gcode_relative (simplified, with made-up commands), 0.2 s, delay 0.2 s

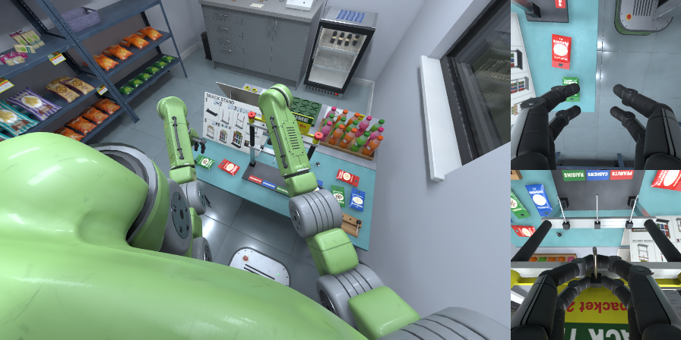R 598 132 386, 45 -3 -89, 1 100 -3, 0, tips 18 -6 143, 18 4 142, -18 13 146, -18 -13 146. L 404 464 288, 0 0 -100, -100 0 0, 45, tips 18 31 146, 18 -30 146, -18 -30 146, -18 30 146. Base. Camera 95 31 919, 47 20 -86, 40 -92 0

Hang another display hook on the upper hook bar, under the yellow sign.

T1 G91 G1 X-0.3 Y0.1 Z-2.6
T2 G91 G1 X0.0 Y0.0 Z0.0 A0.0 B0.0 C0.0 S45.1
